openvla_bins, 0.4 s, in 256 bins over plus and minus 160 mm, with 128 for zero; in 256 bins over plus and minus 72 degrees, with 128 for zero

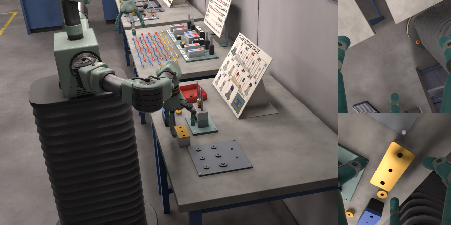R 40 56 1629, 17 87 46, -97 23 -8, 98, tips 0 -57 147, 49 28 146, -49 28 147. L -192 -427 2057, 7 89 45, 25 42 -87, 142, tips 0 82 147, 71 -41 147, -71 -41 147. Base. Camera 864, -7 -89 -45

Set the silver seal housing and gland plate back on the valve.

134 149 140 128 128 128 175 128 128 128 128 128 128 128 128 128 128 128 128 128 128 128 255 128 128 128 128 128 128 128 128 128 128 128 128
